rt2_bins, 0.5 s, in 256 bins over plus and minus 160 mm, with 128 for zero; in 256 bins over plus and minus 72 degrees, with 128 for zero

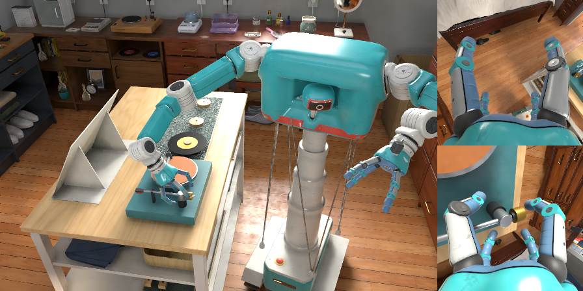R 539 -319 106, -18 51 -84, 47 79 38, 81, tips 0 -57 123, 40 0 123, 0 38 123, -44 0 124. L 593 260 374, 71 -35 -61, 25 -68 69, 126, tips 0 73 123, 73 0 123, 0 -73 123, -73 0 123. Base. Camera 1377 268 1026, -72 -38 -58, -45 89 -3

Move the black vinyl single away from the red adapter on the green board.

0 129 124 153 128 128 128 78 128 135 128 127 128 128 128 127 128 129 128 128 128 128 128 128 128 128 0 128 128 128 128 128 128 128 128 128 128 128 128 128 128 128
